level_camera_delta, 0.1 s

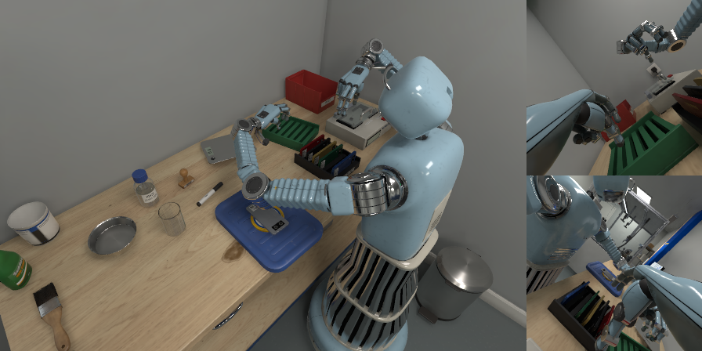R 323 621 1043, -9 99 -11, -59 -14 -80, 108, tips 16 23 127, 26 156 127, 7 155 127, -9 63 71, -21 60 63. L 62 715 1082, 32 86 39, -55 50 -67, 31, tips 16 -66 126, 25 -113 127, 7 -113 127, -9 -63 72, -20 -61 63. Camera 1736, -2 69 73, 100 2 0

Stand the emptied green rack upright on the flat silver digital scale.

R500500500t500499500i500499500m500500500r500500500l500500500 L500506500500500500501t500500500i500500500m500500500r500500500l501500500
